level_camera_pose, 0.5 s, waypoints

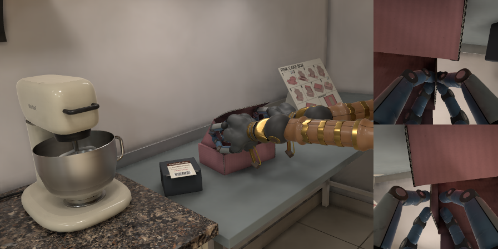R 253 365 1209, -41 27 87, -64 -77 -6, 34, tips 0 -28 178, 23 0 178, 0 26 178, -24 0 178. L 74 363 1105, -56 27 78, -38 75 -54, 2, tips 0 11 177, 11 0 177, 1 -10 177, -11 1 175. Base. Camera 1351, -2 27 96, 100 8 0
R563591552459527587436423494034t500500500i500500500m500500500r500500500 L519591526444527578462575446002t500500500i500500500m500500500r500500500 B500500500

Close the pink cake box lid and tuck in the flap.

R563591552459527587436423494033t500501500i502500500m500500501r499500500 L519591526444527578462576447000t505478485i472507479m495530477r513496492
